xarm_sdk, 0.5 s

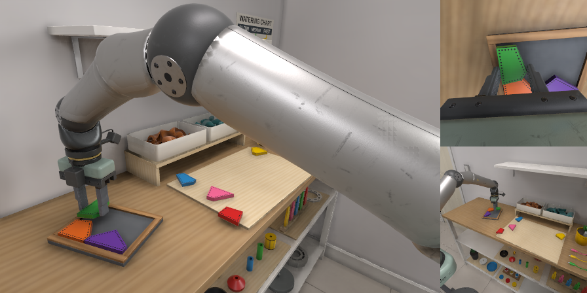R 715 75 43, 0 0 -100, -93 -36 0, 46. Base. Camera 178 301 401, 57 -74 -36, -79 -62 3
arm.set_servo_cartesian([714.7, 75.5, 43.2, -179.9, 0.1, -68.9])
arm.set_gripper_position(354)
base.move(0.0, 0.0, 0.0)

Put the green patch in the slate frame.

arm.set_servo_cartesian([716.5, 75.6, 39.6, -179.9, 0.2, -68.9])
arm.set_gripper_position(333)
